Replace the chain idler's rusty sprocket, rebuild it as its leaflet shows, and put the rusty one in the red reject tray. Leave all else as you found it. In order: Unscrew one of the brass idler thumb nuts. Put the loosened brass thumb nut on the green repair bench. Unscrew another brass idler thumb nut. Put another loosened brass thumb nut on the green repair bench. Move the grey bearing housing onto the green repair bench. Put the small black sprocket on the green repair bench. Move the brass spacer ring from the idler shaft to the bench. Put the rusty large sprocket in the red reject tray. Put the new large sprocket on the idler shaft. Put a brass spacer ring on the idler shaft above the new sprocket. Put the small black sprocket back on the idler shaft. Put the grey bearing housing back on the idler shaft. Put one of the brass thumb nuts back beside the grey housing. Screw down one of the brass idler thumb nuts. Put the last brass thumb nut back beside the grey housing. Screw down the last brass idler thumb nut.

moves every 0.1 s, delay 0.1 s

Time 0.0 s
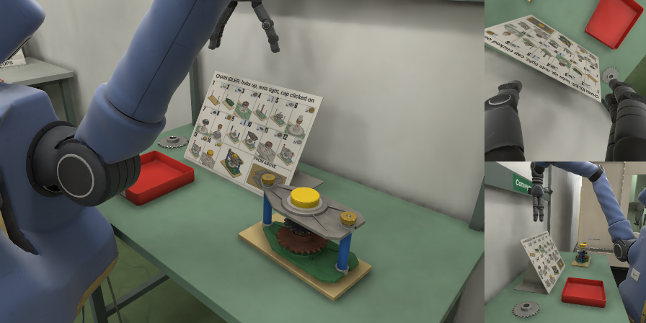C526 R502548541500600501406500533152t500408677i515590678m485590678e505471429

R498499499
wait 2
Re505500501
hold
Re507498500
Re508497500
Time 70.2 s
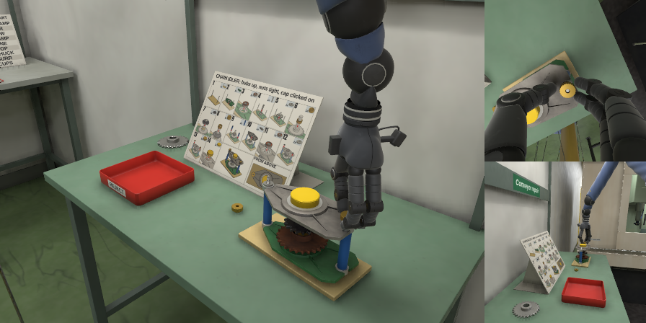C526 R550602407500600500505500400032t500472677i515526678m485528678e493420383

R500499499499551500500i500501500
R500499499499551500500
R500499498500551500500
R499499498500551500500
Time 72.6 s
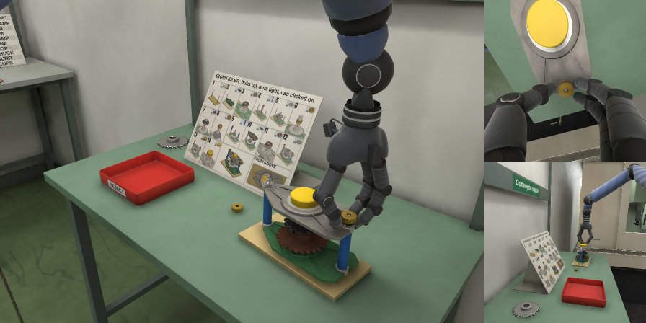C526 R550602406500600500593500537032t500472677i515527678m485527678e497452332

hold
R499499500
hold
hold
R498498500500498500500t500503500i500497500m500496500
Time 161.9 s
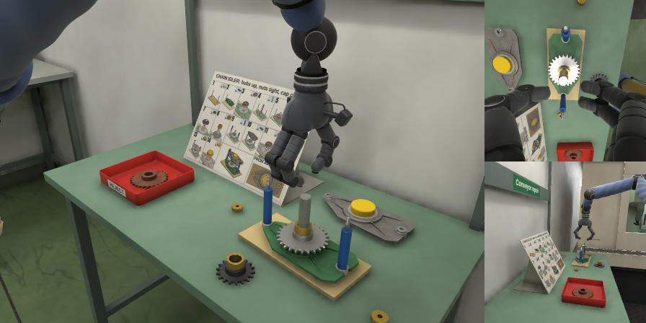C526 R531591425500600500424501435047t500464658i515533660m485533660e489472328

R485499494500515500500
R483502494500516501500
R482503494500516501500
R482503493500516500500
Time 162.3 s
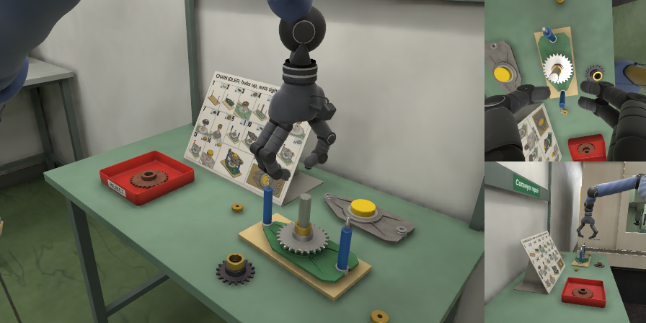C526 R525589422500600500412500453047t500464658i515533660m485533660e486472324

R482503493500516500500
R483503493500516501500
R484503494500516501500
R483502494500516500500
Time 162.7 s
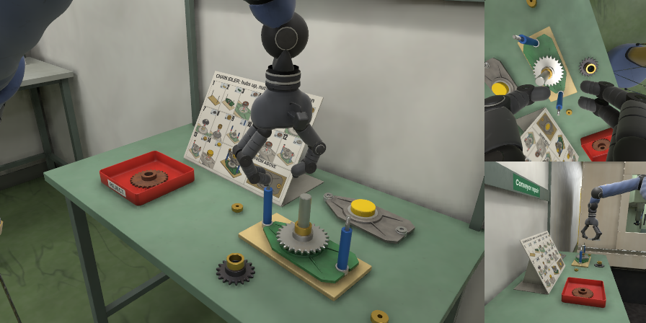C526 R518591419500600500403500476047t500464658i515533660m485533660e483473319

R483502494500516500500
R483502494500516500500
R483502494500516501500
R483504493500516501500e498507493
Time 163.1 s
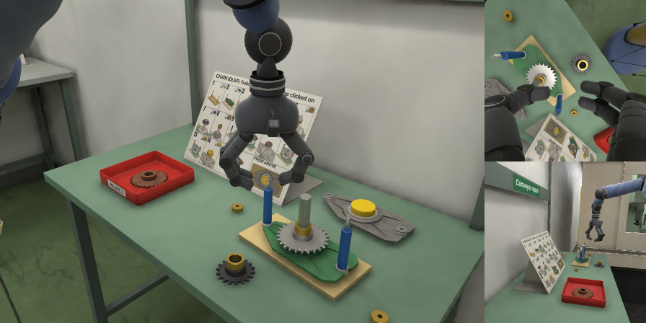C526 R511592416501600501400501501047t500464658i515533660m485533660e481475315

R483509493499516500500e501510493
R482517494499516500500e504511495
R483528495500516500500
R484536495500516500500
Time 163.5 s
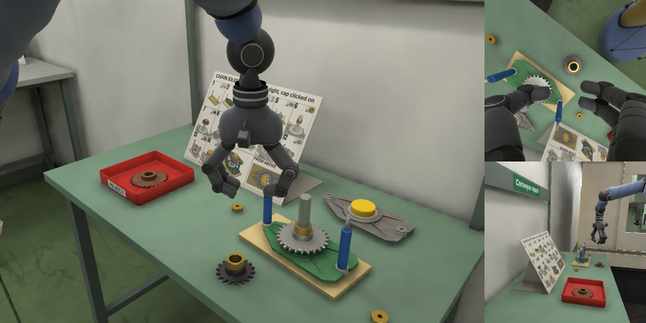C526 R504597413501600500403501525047t500464658i515533660m485533660e480478312

R486541495500513500500
R489541496500508500500
R492532498500504500500
R495521499e510514502
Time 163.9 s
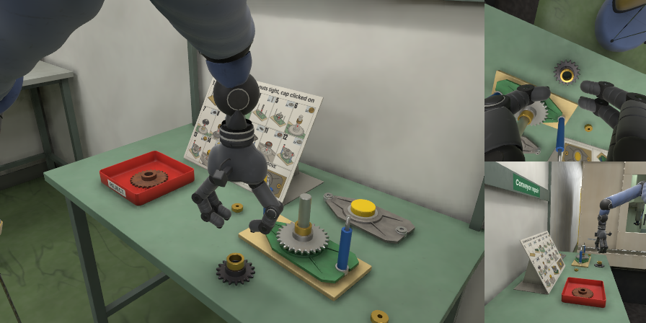C526 R498614411500600500410500543047t500464658i515533660m485533660e485485313

R498509500
hold
hold
hold
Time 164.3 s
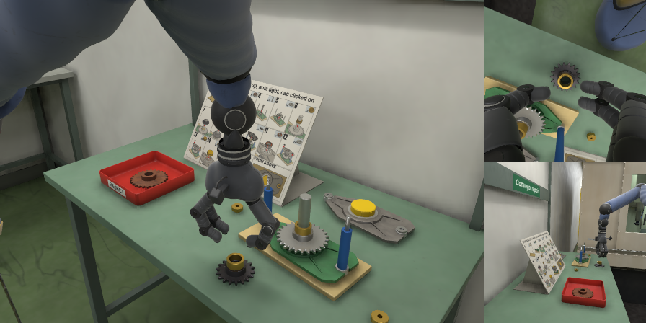C526 R497620411500600500410500544047t500464658i515533660m485533660e487488313

hold
R500507500
R500515500
R499520500
R498522500
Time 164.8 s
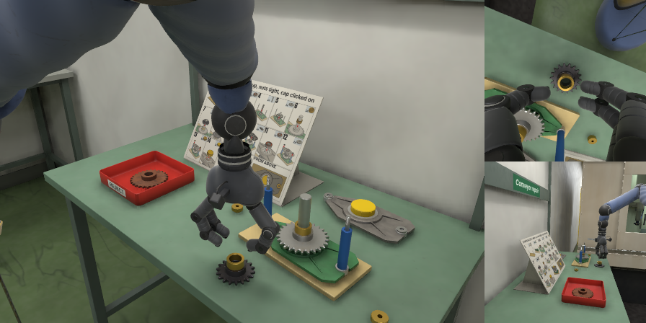C526 R497624411500600500410500544047t500464658i515533660m485533660e489489314

R499523500
R499523501e512515506
R499520501
R500515500
